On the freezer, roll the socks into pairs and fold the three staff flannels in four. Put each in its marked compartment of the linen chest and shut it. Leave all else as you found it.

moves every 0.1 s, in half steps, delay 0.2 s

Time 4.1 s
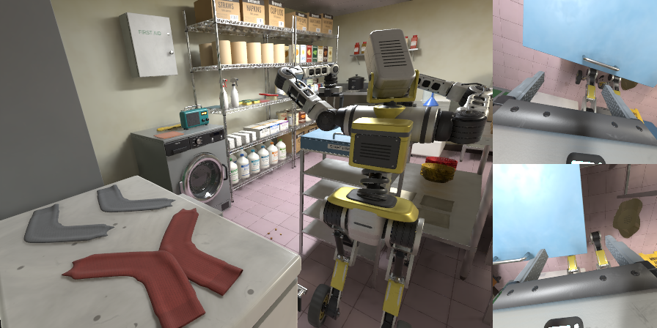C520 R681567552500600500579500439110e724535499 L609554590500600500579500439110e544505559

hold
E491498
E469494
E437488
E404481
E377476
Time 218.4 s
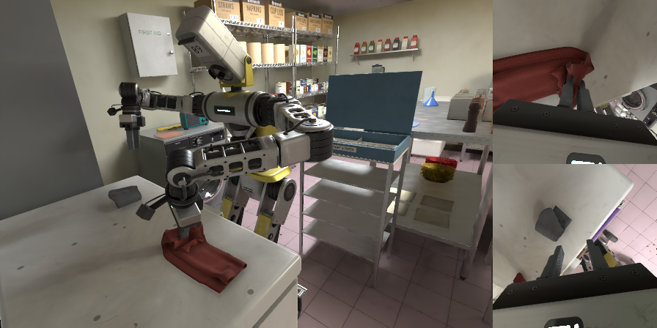C520 R385559480493598484496516599045e377521559 L452590381477591534452460578009e534535382

L517496486521482513500
L514500486517482514500
L514502486514482514500
L516506485514482514500
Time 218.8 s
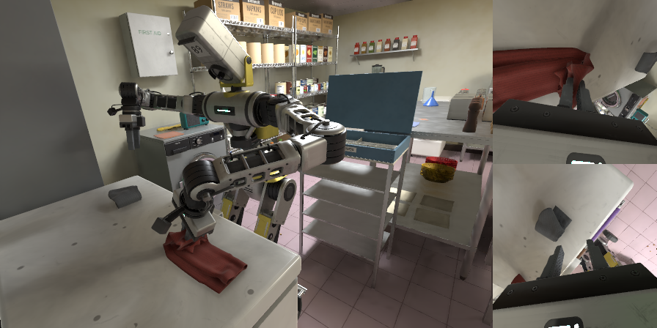C520 R385559480493598484496516599045e377521559 L456589378464583543447444563009e541537383

L516510485515482516500
L519516488512484516500
L520518486512482516500
L520518486512482516500
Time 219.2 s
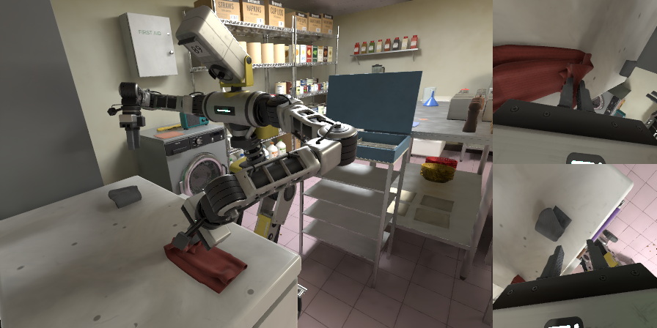C520 R385559480493598484496516599045e377521559 L459590375449573546446432550009e548539386

L520520486514484514500e525502512
L516516490510488510500
L510510493506492506500
L506504497503496503500
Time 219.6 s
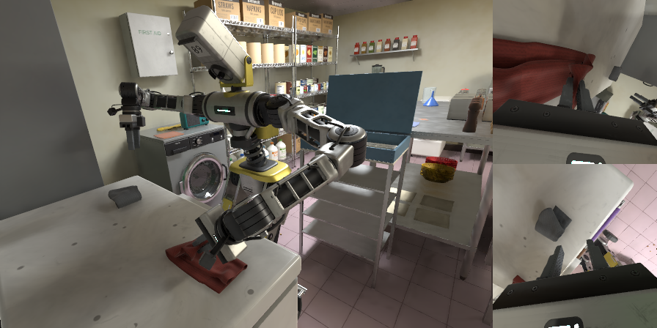C520 R385559480493598484496516599045e377521559 L463594372436562545449422536009e555541388

L501502499
hold
hold
L496498504500500500515
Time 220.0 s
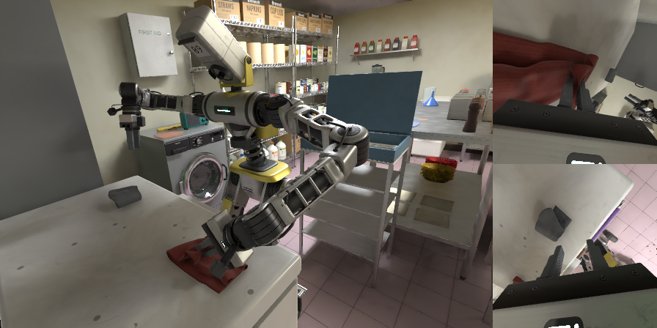C520 R385559480493598484496516599045e377521559 L465596371432559544450419532009e556541389

L493496507500500500513
L494494506
L497494503500500500508
L499492501
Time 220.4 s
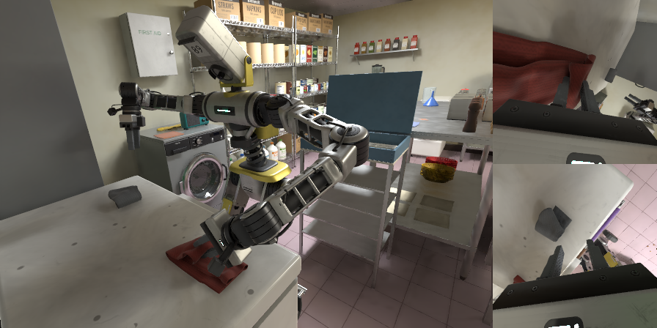C520 R385559480493598484496516599045e377521559 L464595371432559544450419532022e556541389

L500488500
L503486497
L509484494
L516480490
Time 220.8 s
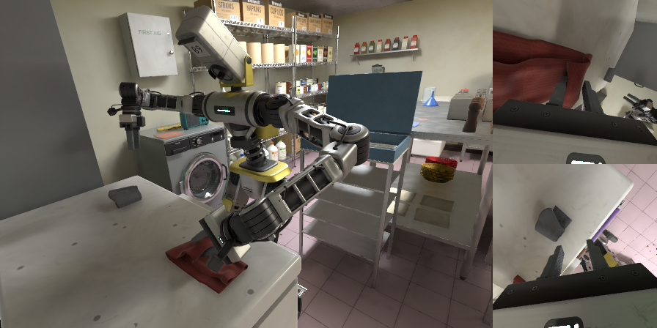C520 R385559480493598484496516599045e377521559 L464593372432559544450419532030e556540389

L521478488
L524476485
L526476483
L517486489
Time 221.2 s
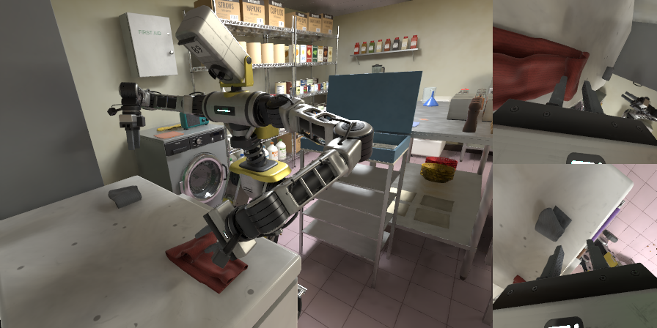C520 R385559480493598484496516599045e377521559 L467589369432559544450419532030e558539390

L506496497
L500500500
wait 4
L499496499497502497505
L497492500494504491508
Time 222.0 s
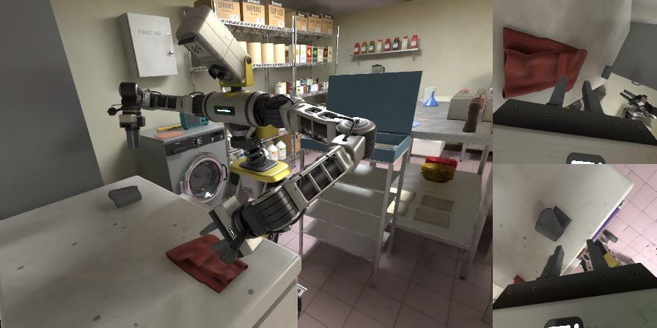C520 R385559480493598484496516599045e377521559 L470586368432559544450419532030e560538390

L494486500488508484500
L492482500482510478505
L487480501481510477500
L487484501479510476506
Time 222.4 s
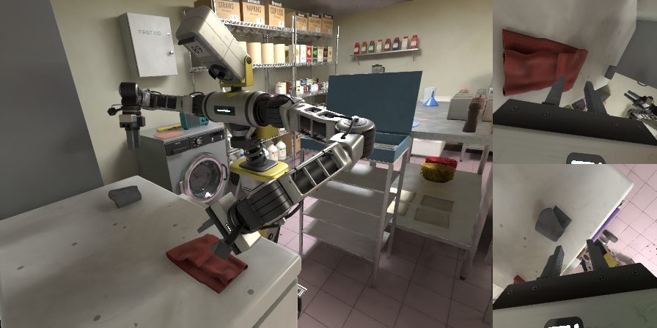C520 R385559480493598484496516599045e377521559 L470584367438565543447424538038e559537389

L489488503481512474500
L489490503481512474506
L489494505479512476500
L490496507479512476506
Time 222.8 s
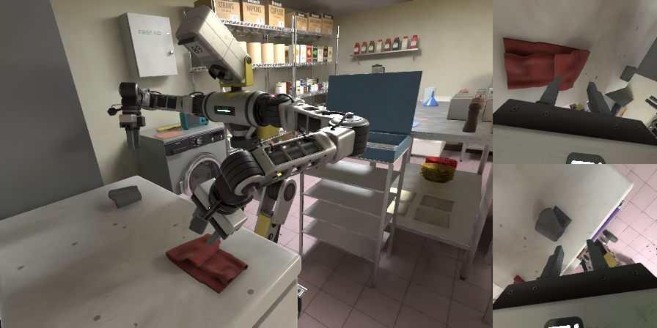C520 R385559480493598484496516599045e377521559 L467581368454581536438442553049e553534387

L490498507479510476500e462480487
L489500508479510476500
L487502510479510476500
L486504514478510477500
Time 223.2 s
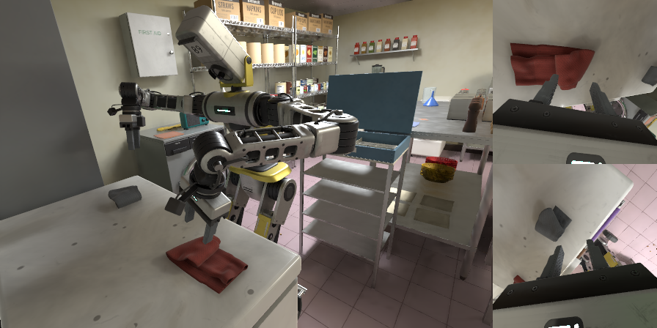C520 R385559480493598484496516599045e377520559 L465580369473593526434463566061e545531384

L481510518473508478500
L478514521473508478504
L477518522476508478500
L478522518475508480497
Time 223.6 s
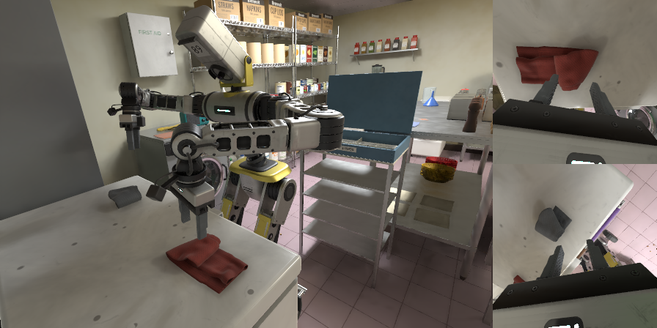C520 R385559480493598484496516599045e377520559 L461581372491599509435487575061e537529382

L486526514475506480500
L491530508479506481500
L496542504485504487500
L499554501
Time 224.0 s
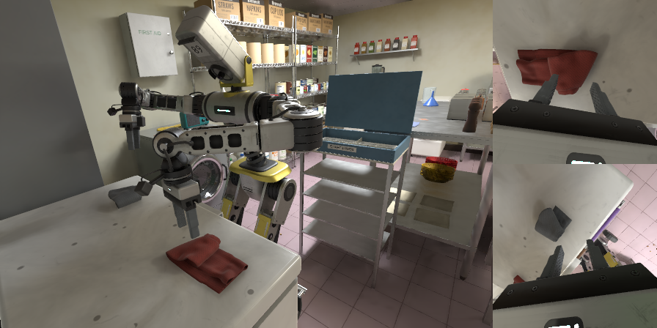C520 R385559480493598484496516599045e377520559 L457586376507599490439512578062e526529381

L500548500497500497500
L500532500
L501516501499500499500
hold
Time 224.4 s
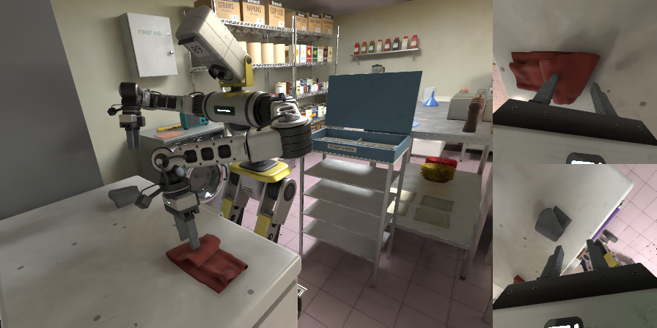C520 R385559480493598484496516599045e377520559 L457596376513598483441522578062e520533382

L500500500
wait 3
L500502500
L500504500
L500506500
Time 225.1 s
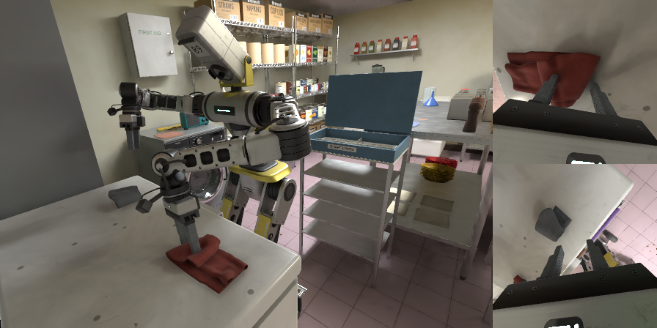C520 R385559480493598484496516599045e377520559 L457597376514597482441522578062e520533382

L500506500
L500506500
L500506500
L500506500
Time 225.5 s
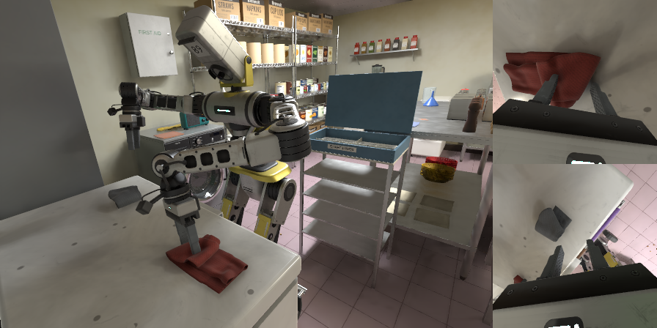C520 R385559480493598484496516599045e377520559 L457598376514597482441522578062e520533382

L500506500
hold
hold
hold
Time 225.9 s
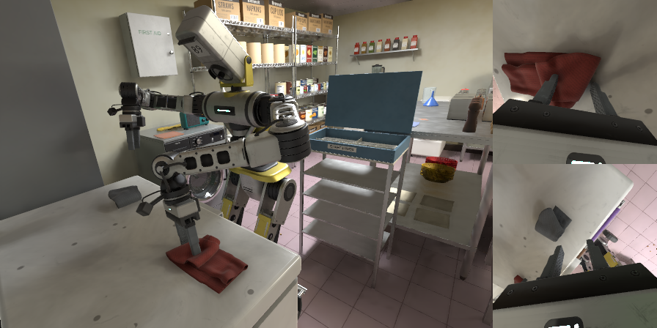C520 R385559480493598484496516599045e377520559 L457599376514597482441523578062e520534382

hold
L500502500501500501493
L501502499
L504502496500500500490
L504502496
L504504496500500500490
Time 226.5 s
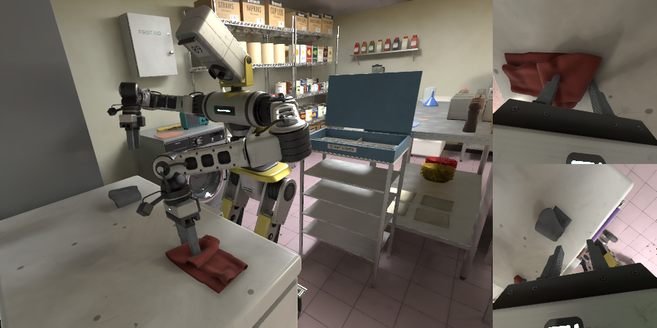C520 R385559480493598484496516599045e377520559 L457599376514597482441522578049e520534382

L504504496501500501490
L504506496501500501493
L504506496
L504506496501500499491
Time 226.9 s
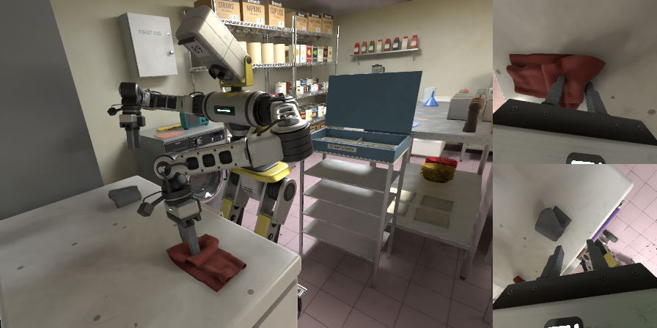C520 R385559480493598484496516599045e377520559 L458599375513597482441522578033e521534382

L506506494
L504506496501500501492
L506506494
L506506494500500500490
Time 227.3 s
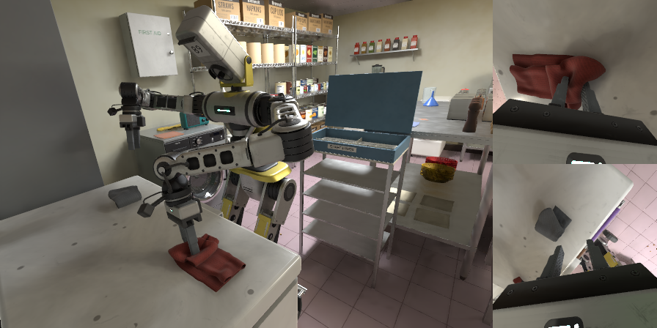C520 R385559481493598484496516599045e377520559 L458599374514597482441523578020e522534382

L506506494501500499490
L506508494
L507506493
L507506493500500500493
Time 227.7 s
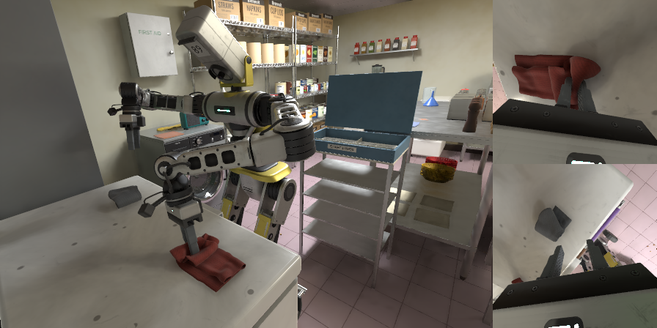C520 R385559481493598484496516599045e377520559 L459598373514597482441522578013e523534382

L507506493500500500493
L506506494500500500495
L504506496500500500495
L503506497500500500495
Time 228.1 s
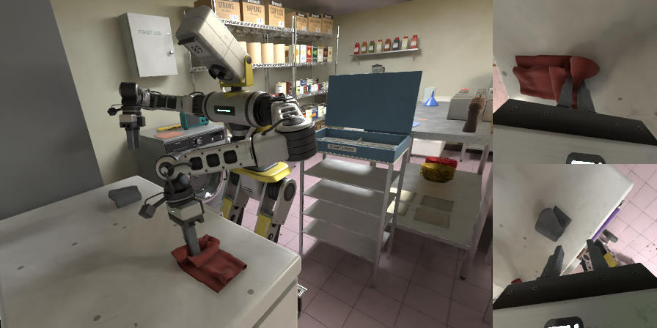C520 R385559481493598484496516599045e377520559 L460598372513597482441522578010e524533382

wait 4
L501500499504500501500
L503498497508498506500
L506492494515496513500
L507484493522496517500
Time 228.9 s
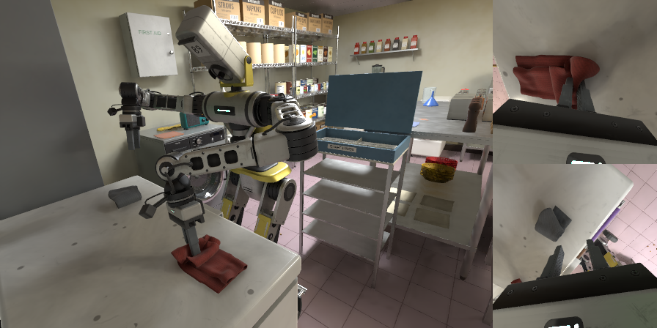C520 R385559481493598484496516599045e377520559 L460598372513598483441521578010e524533382

L509480492525496520500
L509478492525496520500
L509480492525496520500
L511484492525496520500
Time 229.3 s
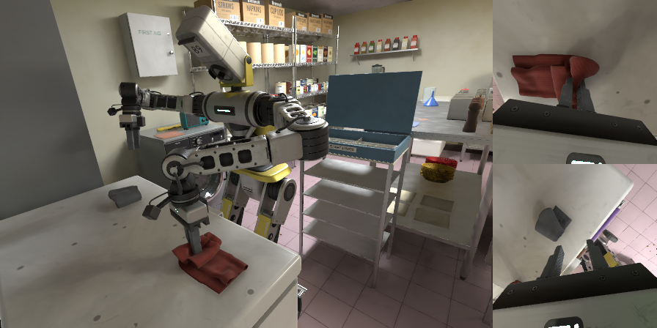C520 R385559480493598484496516599045e377521559 L462594370500600500438500578010e534533382

L513486490524496522500
L514486489524494522500
L516488488524492522500
L519488485522490520500
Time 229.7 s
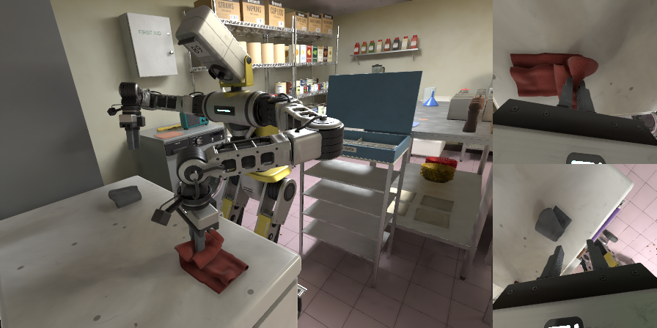C520 R385559480493598484496516599045e377520559 L464591369487598516437479575010e540534383

L522490482521490522500
L523490483521490522500
L523492483522492520500
L521494485521492519500
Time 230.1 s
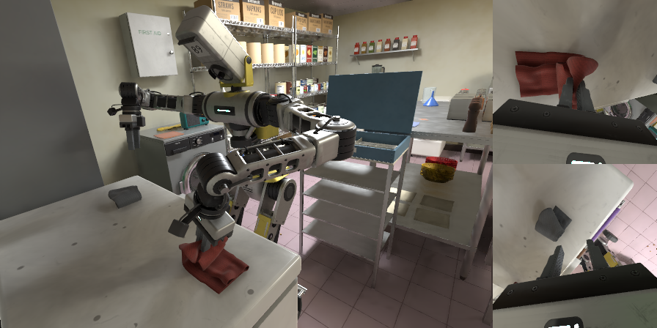C520 R385559480493598484496516599045e377520559 L468589365470591530438457565010e547535385

L520498486517492517500
L520502486514492517500
L520508486512492516500
L521512485512492516500
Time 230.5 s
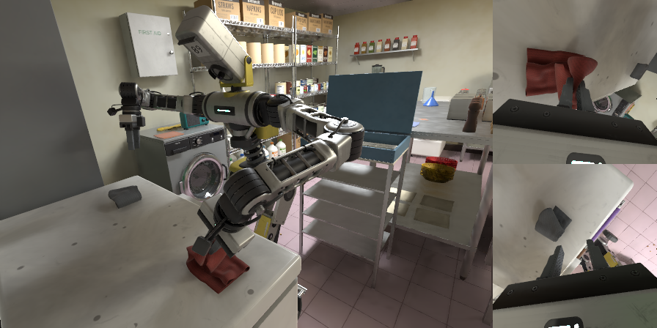C520 R385559480493598484496516599045e377520559 L472587362456580541441440554009e551537386

L523514486512494516500
L523518486511494514500
L520520486511492514500
L517522486513492513500
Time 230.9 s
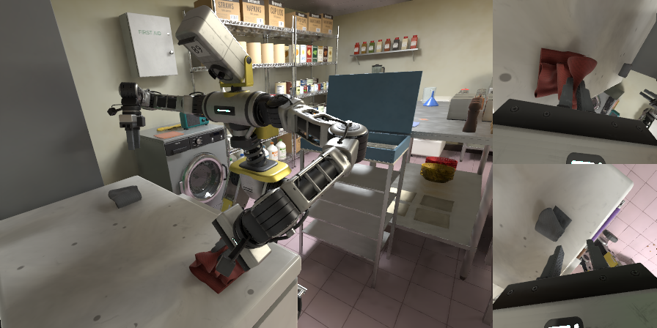C520 R385559480493598484496516599045e377520559 L477589359444570545446428545009e554539388

L513518490510494510500
L509512494506498506500
L504504499503500503500
hold
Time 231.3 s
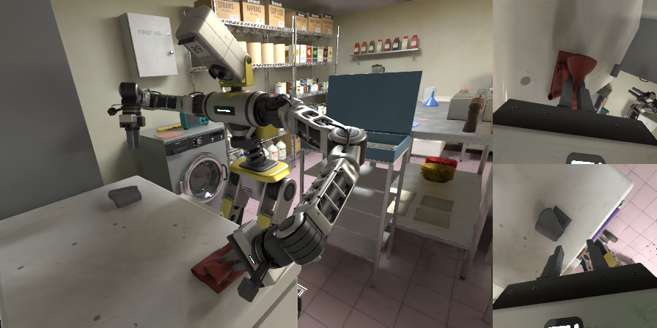C520 R385559480493598484496516599045e377520559 L481594356436560547451420536009e555542388

hold
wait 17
L497500503500500500515
L494498503500500500512e500494500
L494496503e500490497
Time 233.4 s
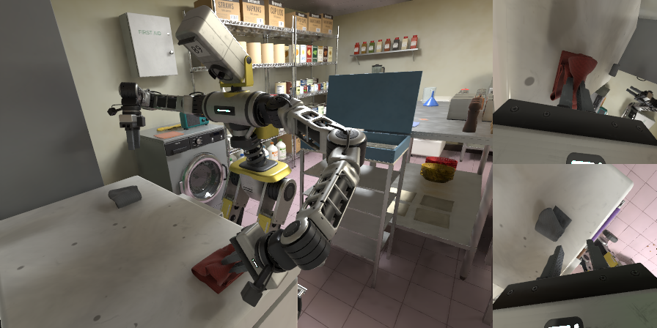C520 R385559480493598484496516599045e377520559 L481594356435559548452419535009e554543388

L496492504500500500509
L500490503
L503488500
L504486499
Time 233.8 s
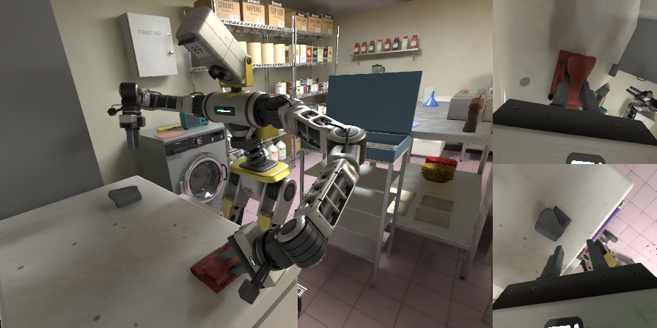C520 R385559480493598484496516599045e377521559 L480593357435559548452419535030e555541388

L507484496
L513482493
L517478489
L521474485
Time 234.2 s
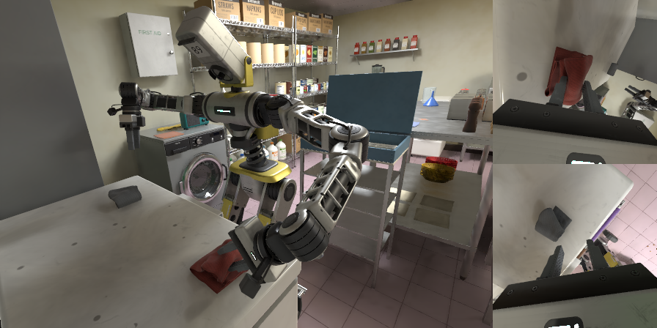C520 R385559480493598484496516599045e377521559 L481590356435559548452419535030e556540388

L522474482
L516482488
hold
hold
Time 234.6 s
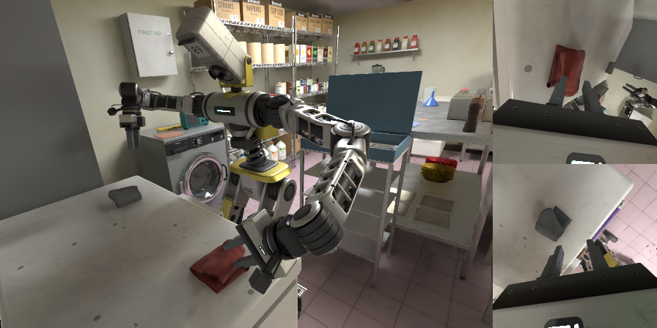C520 R385559480493598484496516599045e377521559 L486585353435559548452419535030e556539389

hold
hold
R499504493501498501504 L500494500497500497504
R496508484503494500512 L499486501494500491516
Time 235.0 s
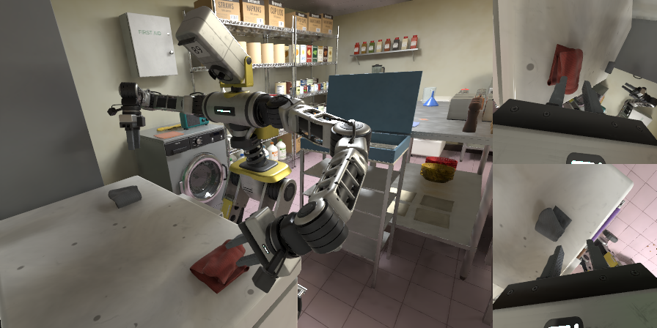C520 R385559480493598484496516599045e377521559 L486584353435559548452419535030e556539389

R492516472504486499500 L497474503489502483500
R491522462506480500509 L496466504483504477512
R491526456507478502500 L496466504481504474500
R492526457507478502508 L497472506482504473512
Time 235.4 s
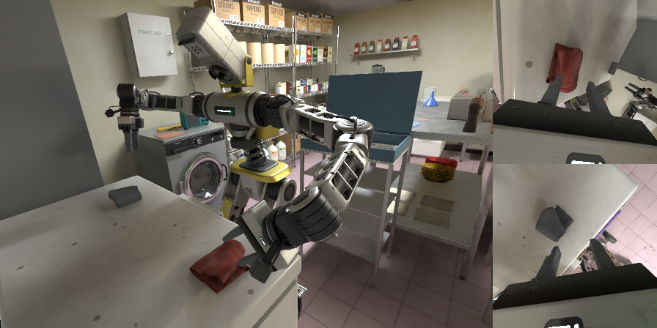C520 R384561477494599486490514599057e376521555 L486581353440565546447424539046e557537389

R492528460507478499500 L497478506482504473500
R495530463507478499509 L494484506482504473512
R496530465506478500500 L493492507481504474500
R496530467506478500508 L494498508481506474508
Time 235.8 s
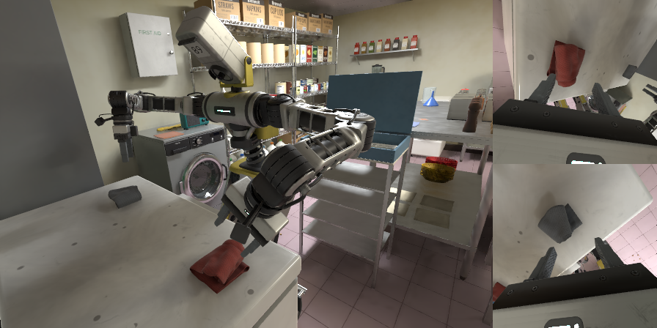C520 R382567468496599490474508596074e373522544 L485575354456582537435442550070e557533388

R498530472506478500500 L493504510479506476500
R498530475506478500508 L489508511478504477509
R499530476504478499500 L487516513478504477500
R499532476504480499509e500506472 L487520513478506477508
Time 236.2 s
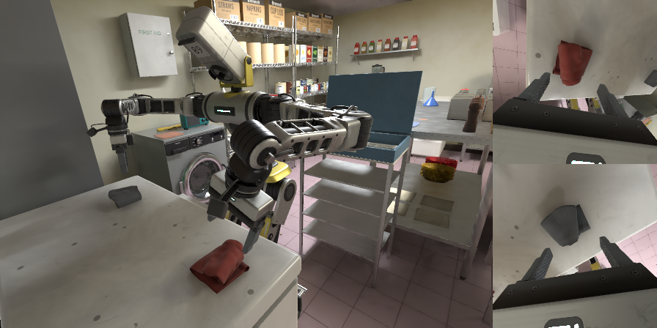C520 R381574461498600495458504591091e372524535 L484574356474593524428464560090e555531387

R500534477504480499500e502506468 L486526514478506477500
R503534480503480500503 L484530515479504478503
R503526486503484500500 L489526511485504484500e479500493
R502514493503490500500 L493516507490502490500e487494496
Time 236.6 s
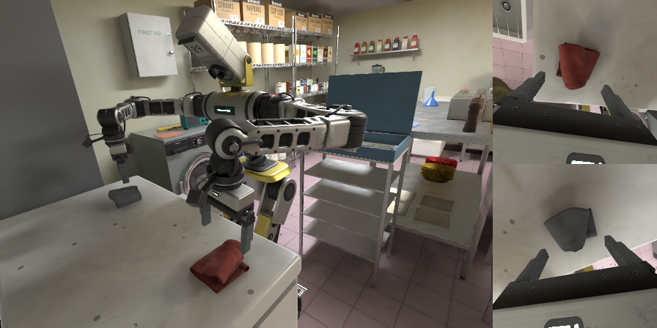C520 R381581456500600499444501583108e372525528 L481578359491599508426488566107e551530386

hold
R500502500500498500500
L500500500
hold
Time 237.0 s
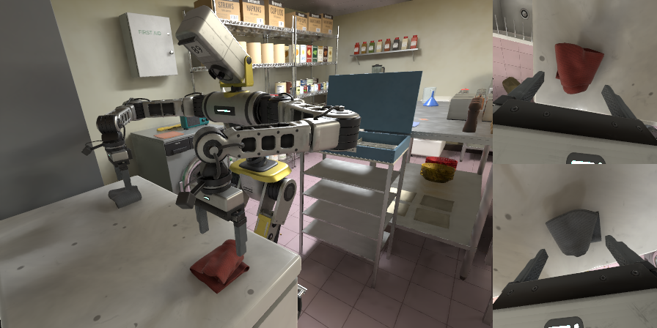C520 R381584454500600501438499578110e373527525 L479582360500600500427500568110e547530385

L500502500
R500504500 L499506501
R501510499 L499514501
R500522500 L500528503
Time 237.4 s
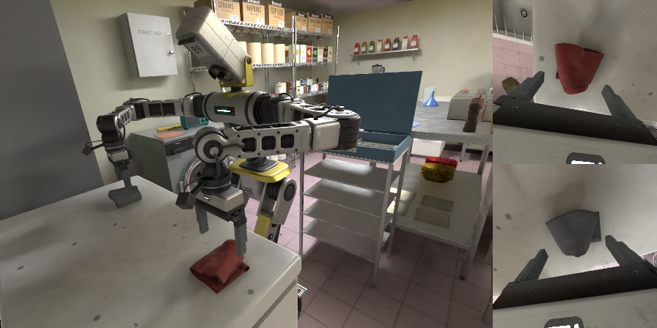C520 R381584454500600500437500578110e373527525 L479583360499600500427500568110e548530385

R500532500 L500540503
R500536500 L500546500
R500536500 L499544499
R500536500 L499544499
